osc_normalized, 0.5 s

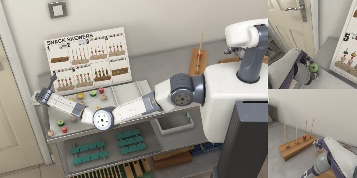R 536 -93 153, -3 48 -88, 94 32 14, 96, tips 15 -12 123, 21 106 124, 4 106 125, -13 107 122, -28 104 102. L 353 862 30, 46 -19 -87, -37 -93 0, 15, tips 15 -25 124, 15 -68 125, 7 -44 68, -10 -40 60, -21 -40 54. Base. Camera -840 372 1261, 72 3 -69, 2 -100 -1

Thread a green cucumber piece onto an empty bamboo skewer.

[0.000, 0.000, 0.000, 0.000, 0.000, 0.000, -1.00, 0.000, 0.000, 0.000, 0.000, 0.000, 0.000, 0.000, 0.000, 0.000, 0.000, 0.000, 0.000, 0.000, 0.000, 0.000, 0.021, -0.081, 0.299, 0.002, -0.001, -0.044, 1.00, 0.000, 0.000, 0.000, 0.000, 0.000, 0.000, 0.000, -0.007, -0.018, -0.004, -0.010, -0.012, -0.006, -0.005, -0.016, 0.000, 0.000, 0.000]
